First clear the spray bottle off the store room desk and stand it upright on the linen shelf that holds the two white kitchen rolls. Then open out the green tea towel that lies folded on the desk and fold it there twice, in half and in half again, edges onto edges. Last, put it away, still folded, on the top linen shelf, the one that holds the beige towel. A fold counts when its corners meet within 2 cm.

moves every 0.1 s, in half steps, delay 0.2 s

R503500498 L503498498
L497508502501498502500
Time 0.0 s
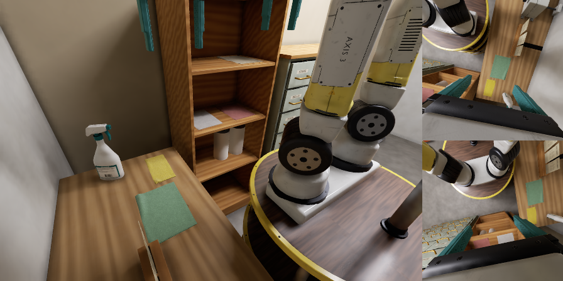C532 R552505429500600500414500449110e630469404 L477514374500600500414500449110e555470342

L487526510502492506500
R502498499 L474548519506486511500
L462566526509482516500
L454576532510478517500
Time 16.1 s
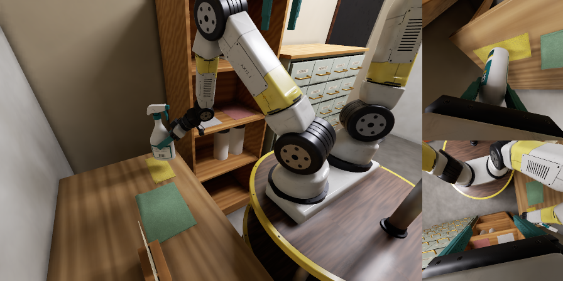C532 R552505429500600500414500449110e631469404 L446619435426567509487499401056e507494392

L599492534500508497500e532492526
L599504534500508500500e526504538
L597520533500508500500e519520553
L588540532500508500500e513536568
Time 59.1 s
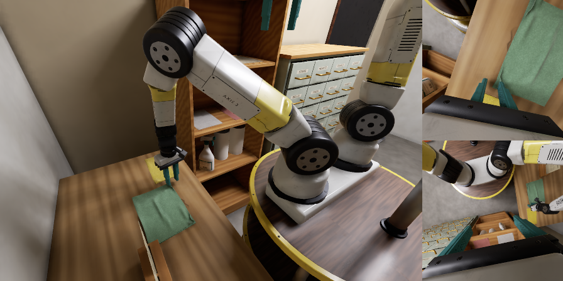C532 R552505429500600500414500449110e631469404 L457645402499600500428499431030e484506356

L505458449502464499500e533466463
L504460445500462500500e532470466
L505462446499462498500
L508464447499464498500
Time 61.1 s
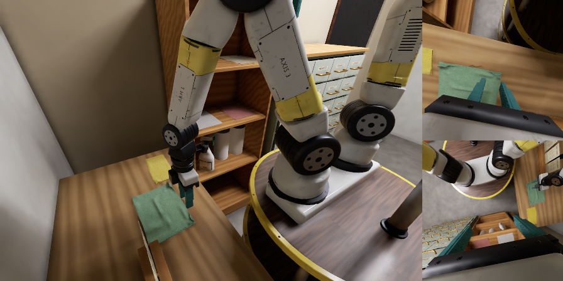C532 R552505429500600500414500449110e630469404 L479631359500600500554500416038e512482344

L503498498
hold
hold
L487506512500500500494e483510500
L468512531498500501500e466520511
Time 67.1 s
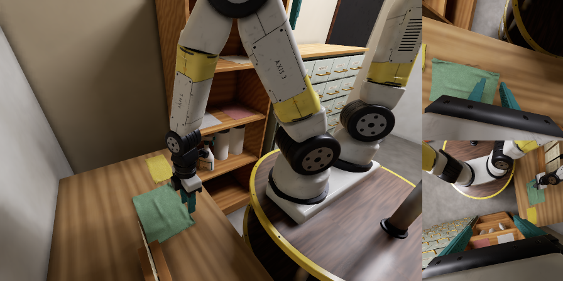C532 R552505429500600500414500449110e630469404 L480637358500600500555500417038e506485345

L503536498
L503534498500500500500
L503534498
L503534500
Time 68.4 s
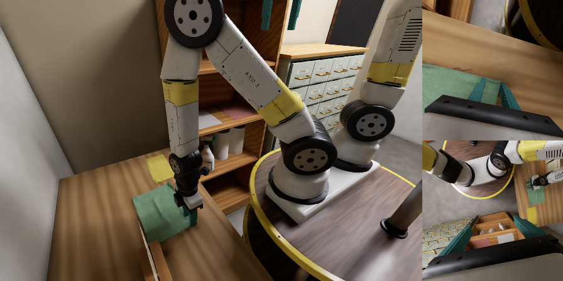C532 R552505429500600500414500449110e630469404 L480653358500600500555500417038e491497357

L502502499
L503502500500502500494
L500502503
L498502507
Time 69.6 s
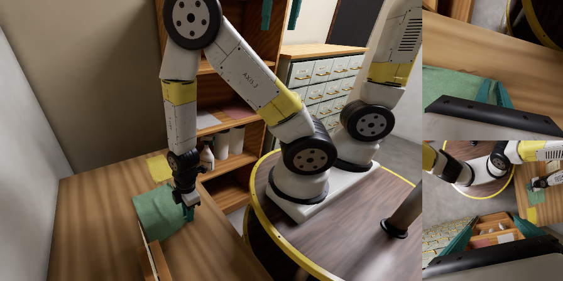C532 R552505429500600500414500449110e630469404 L478653361500600499554499416015e491498358

hold
L501502502500500500497
hold
L503502500501500502497
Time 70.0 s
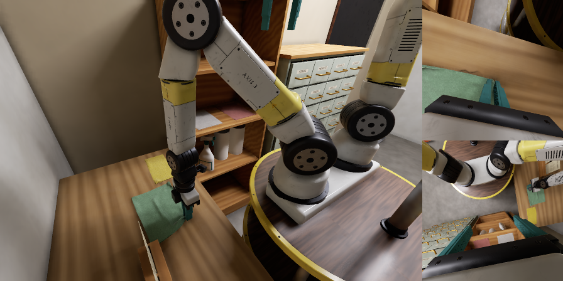C532 R552505429500600500414500449110e630469404 L478653362500600499555499416005e491498358

hold
hold
L498486504
L496470511
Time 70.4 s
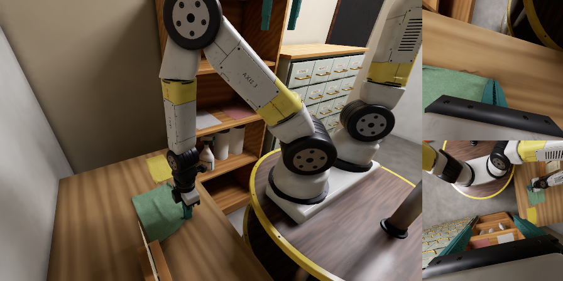C532 R552505429500600500414500449110e630469404 L478653362500600500555500416004e491498358

L487452522500500500504
L477442537
L470444550
L462456560
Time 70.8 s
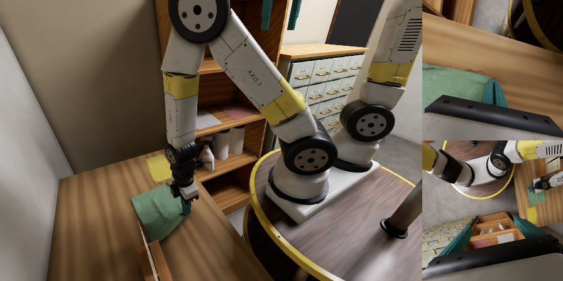C532 R552505429500600500414500449110e630469404 L475645365500600499555500416003e497492353

L457474566
L457492569
L458514568
L463532565e455542536
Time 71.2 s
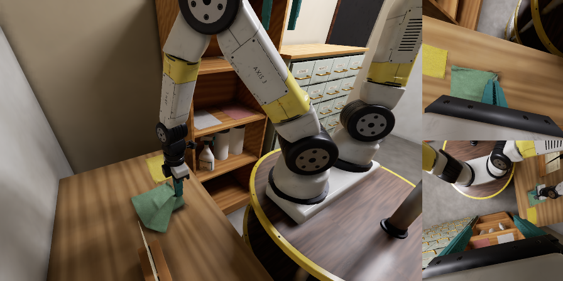C532 R552505429500600500414500449110e630469404 L466638379500600499555499416004e497492356

L471542549
L479546533
L487540520
L496530511
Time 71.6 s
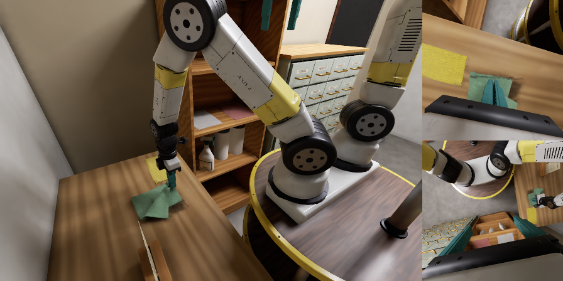C532 R552505429500600500414500449110e631469404 L458645392501600499555499416004e488501364

L500516503
hold
hold
L503498500500500500531
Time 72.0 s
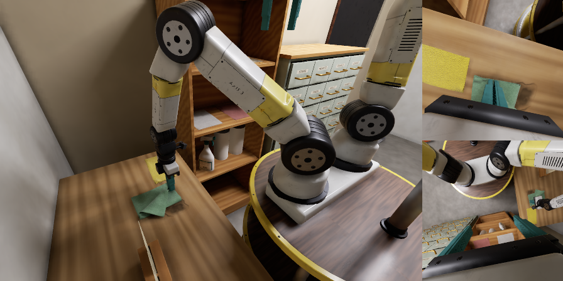C532 R552505429500600500414500449110e631469404 L457651394500600500555500416004e486504367

hold
hold
hold
hold
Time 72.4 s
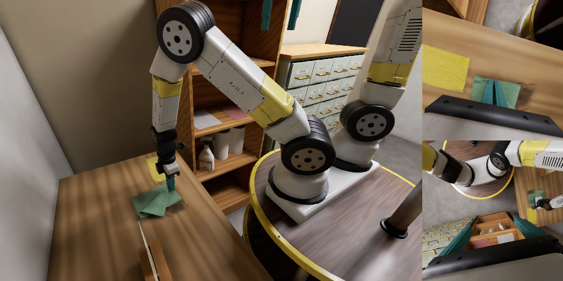C532 R552505429500600500414500449110e631469404 L457651394500600499555499416008e486504367

hold
L502494499
L498482504
L496466508500496500500
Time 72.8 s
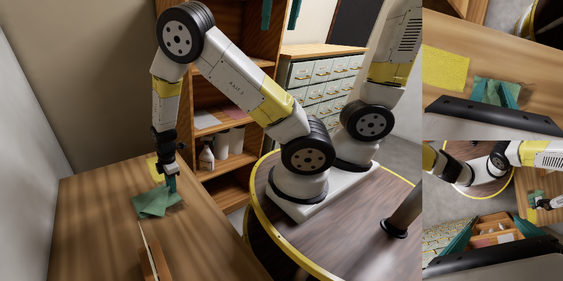C532 R552505429500600500414500449110e631469404 L457651394500600499555499416035e486504366

L494458499500484500500
L494456485500474500500
L495466474500468500500
L498478467500466500500
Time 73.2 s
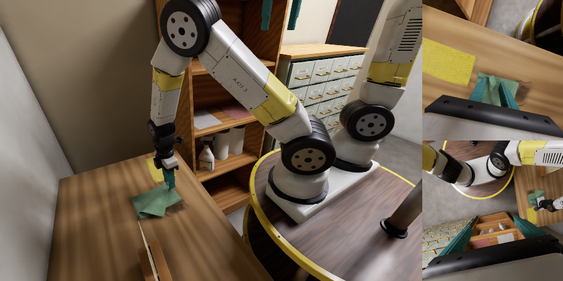C532 R552505429500600500414500449110e631469404 L455643394500600500564500423035e490499364

L498488464500466500500
L498490464500466500500
L500490463500466500500
L503488463500466500500
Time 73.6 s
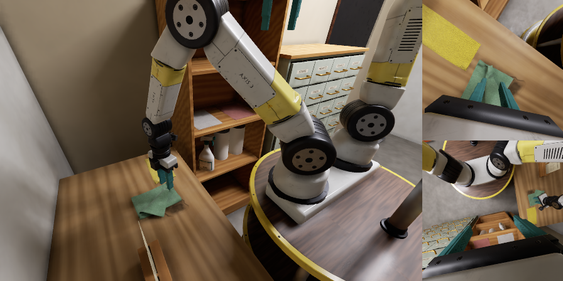C532 R552505429500600500414500449110e630469404 L454640386500600500582499442035e493496361

L503488463500466500500e509492481
L501488464500466500500
L500488463500466500500
L500488463500466500500
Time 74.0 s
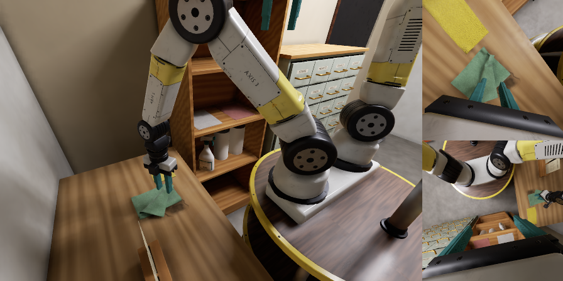C532 R552505429500600500414500449110e630469404 L454637378501600500594499466035e495494357

L499490466500466500500
L501490464500466500500
L499488466500468500500
L499488468500470500500
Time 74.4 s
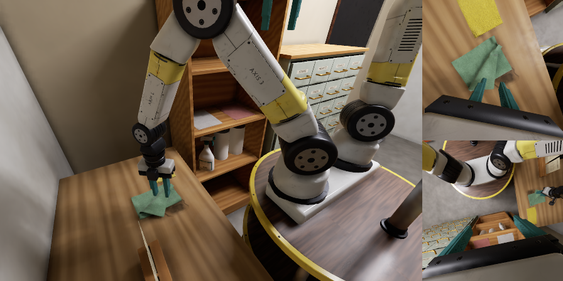C532 R552505429500600500414500449110e630469404 L454635370501600500600499492035e497492355

L501492477500478500500
L504496485500488500500
L503498490498494501500
hold
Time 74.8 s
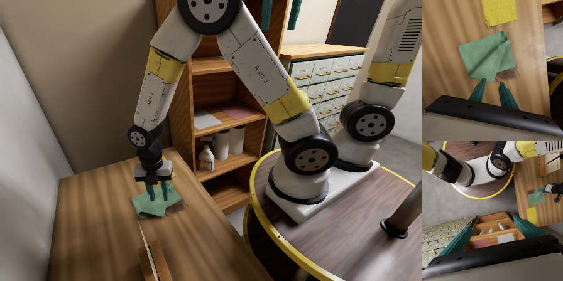C532 R552505429500600500414500449110e630469404 L454634365501600501600499509035e498491353

hold
L497512500500502500500
L494528499
L492550496501502502500
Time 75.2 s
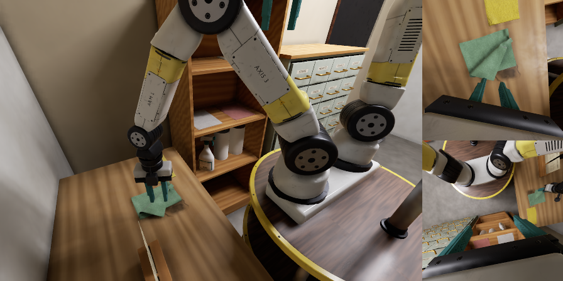C532 R553505429500600500414500449110e630469404 L453635365500600500600500509035e497492354

L490564493501504502500
L492558493
L496544495
L500532497
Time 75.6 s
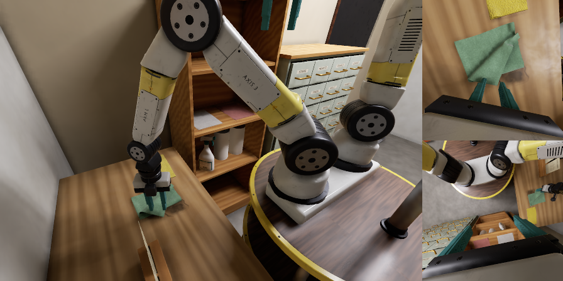C532 R552505429500600500414500449110e630469404 L451648364501600500600499507035e488500354

L500524497
L500512497
hold
L502504499
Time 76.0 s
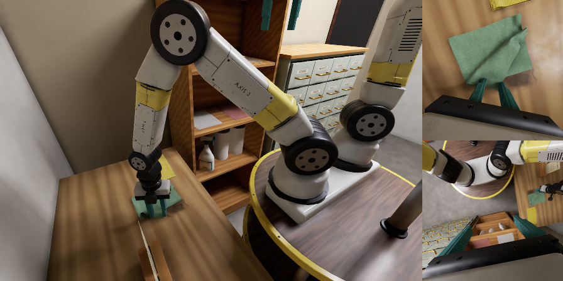C532 R553505429500600500414500449110e631469404 L450653363500600500600500507035e485504355

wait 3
L502502499
hold
L502502499500500500494
L497502500
L494502499
L494502499499500498494
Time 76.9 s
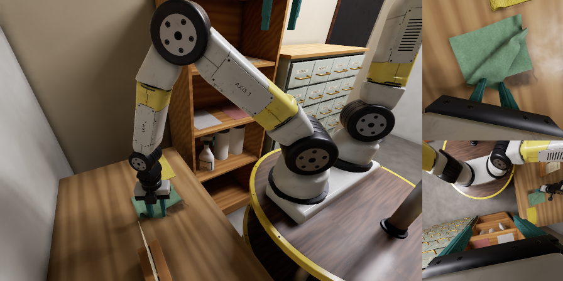C532 R552505429500600500414500449110e630469404 L450653363499600501600501507029e485504355

L492502499
L493502498499500498494
L493502498
L493502498500500500494
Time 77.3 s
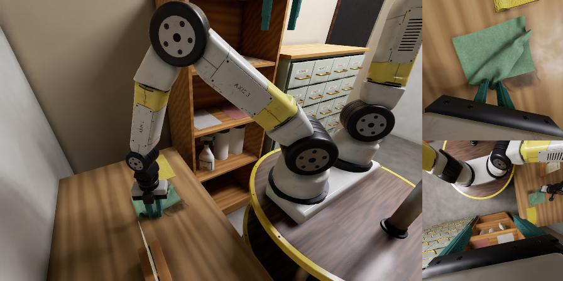C532 R552505429500600500414500449110e630469404 L447653363500600500600500507017e484505355

L493502498
L497502500500500500497
L500502500
L503502500500500500497
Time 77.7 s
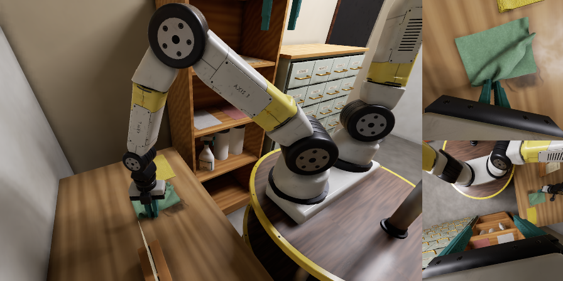C532 R552505429500600500414500449110e630469404 L446653363500600500600500507006e484505354

hold
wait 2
L501494502500506500500
L500488503500514500504
L494480505499522498500
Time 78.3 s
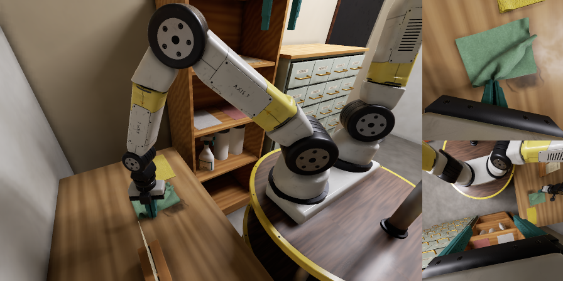C532 R552505429500600500414500449110e630469404 L446653363500600500600500507004e484505354

L489472508499528498500
L484470512500532500500
L480470513500534500500
L476474515500536500500
